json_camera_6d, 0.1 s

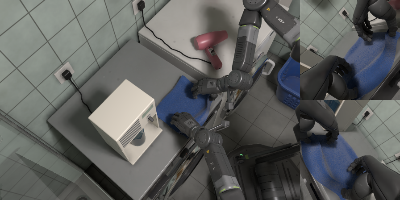R 238 -11 1226, 2 37 93, -97 -22 11, 50, tips 15 14 124, 21 79 125, 4 80 125, -12 80 122, -28 82 109. L 148 110 1191, -11 30 95, 53 82 -20, 48, tips 14 -16 124, 21 -80 125, 4 -80 125, -13 -80 122, -27 -82 109. Camera 2001, -9 -44 -89
{"right": {"position": [0.238, -0.011, 1.226], "rotation": [-0.243, 0.903, -0.356, -0.970, -0.217, 0.112], "gripper": 0.050, "thumb": [0.015, 0.014, 0.124], "index": [0.021, 0.079, 0.125], "middle": [0.004, 0.080, 0.125], "ring": [-0.012, 0.080, 0.122], "little": [-0.028, 0.082, 0.109]}, "left": {"position": [0.148, 0.110, 1.191], "rotation": [0.841, -0.480, 0.249, 0.530, 0.823, -0.203], "gripper": 0.048, "thumb": [0.014, -0.016, 0.124], "index": [0.021, -0.080, 0.125], "middle": [0.004, -0.080, 0.125], "ring": [-0.013, -0.080, 0.122], "little": [-0.027, -0.082, 0.109]}}

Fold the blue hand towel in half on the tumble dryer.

{"right": {"position": [0.238, -0.011, 1.226], "rotation": [-0.243, 0.903, -0.356, -0.970, -0.217, 0.112], "gripper": 0.051, "thumb": [0.015, 0.014, 0.125], "index": [0.021, 0.079, 0.125], "middle": [0.004, 0.079, 0.126], "ring": [-0.013, 0.080, 0.121], "little": [-0.028, 0.082, 0.109]}, "left": {"position": [0.149, 0.112, 1.192], "rotation": [0.841, -0.481, 0.248, 0.531, 0.823, -0.203], "gripper": 0.055, "thumb": [0.016, -0.010, 0.125], "index": [0.020, -0.080, 0.126], "middle": [0.004, -0.080, 0.125], "ring": [-0.013, -0.079, 0.122], "little": [-0.027, -0.082, 0.109]}}
